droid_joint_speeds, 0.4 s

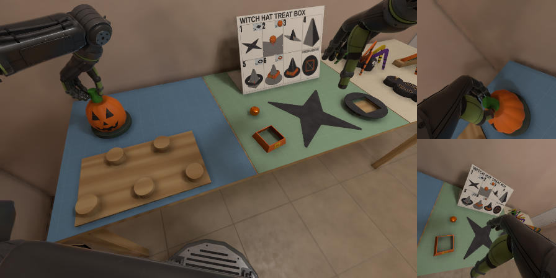R joints 87 43 -49 104 -116 106 -134, 511 -217 296, 0 0 -100, 100 0 0, 96, tips 15 -12 123, 21 106 124, 4 106 125, -13 107 122, -28 104 102. L joints 107 53 -109 82 71 -108 123, 508 452 156, 0 0 -100, 17 -98 0, 24, tips 16 -26 125, 21 -67 126, 4 -64 125, -13 -61 122, -28 -64 109. Torso joints 331. Base. Camera 98 12 512, 61 9 -79, 15 -99 0

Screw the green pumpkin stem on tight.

[-0.03, 0.01, 0.00, 0.02, -0.01, -0.02, 0.01, 0.00, 0.000, 0.000, 0.000, 0.000, 0.000, 0.000, 0.000, 0.000, 0.000, 0.000, 0.000, 0.000, 0.000, 0.000, 0.000, 0.10, 0.58, 0.01, 0.70, -0.41, 0.85, -1.36, 0.92, -0.002, -0.011, 0.000, -0.002, 0.010, 0.000, 0.000, 0.011, -0.001, 0.000, 0.009, 0.000, 0.000, 0.011, 0.000, 0.012, 0.000, 0.000, 0.000]
